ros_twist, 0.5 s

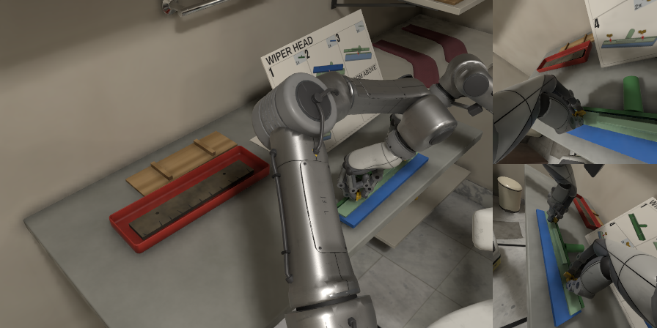R 643 -182 50, -1 0 -100, 19 98 0, 7, tips 16 36 134, 26 60 136, 7 58 135, -11 46 61. L 540 -11 50, 0 0 -100, -36 -93 0, 7, tips 16 -36 135, 26 -59 136, 7 -61 136, -11 -45 61. Base. Camera -143 410 752, 76 -18 -63, -25 -97 -2

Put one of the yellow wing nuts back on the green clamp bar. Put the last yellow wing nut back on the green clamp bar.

right_twist: {linear: {x: 0.000, y: 0.001, z: -0.010}, angular: {x: 0.00, y: 0.00, z: 0.00}}
right_gripper: {position: 0.000}
right_thumb: {thumb_x: 0.000, thumb_y: 0.000, thumb_z: 0.000}
right_index: {index_x: 0.000, index_y: -0.002, index_z: 0.000}
right_middle: {middle_x: 0.000, middle_y: 0.000, middle_z: 0.000}
right_ring: {ring_x: 0.000, ring_y: 0.000, ring_z: -0.002}
left_twist: {linear: {x: 0.001, y: 0.003, z: -0.009}, angular: {x: 0.00, y: 0.00, z: 0.00}}
left_gripper: {position: 0.000}
left_thumb: {thumb_x: 0.000, thumb_y: 0.000, thumb_z: 0.000}
left_index: {index_x: 0.000, index_y: 0.000, index_z: 0.000}
left_middle: {middle_x: 0.000, middle_y: 0.000, middle_z: 0.000}
left_ring: {ring_x: 0.000, ring_y: 0.000, ring_z: 0.000}
cmd_vel: {linear: {x: 0.000, y: 0.000}, angular: {z: 0.000}}
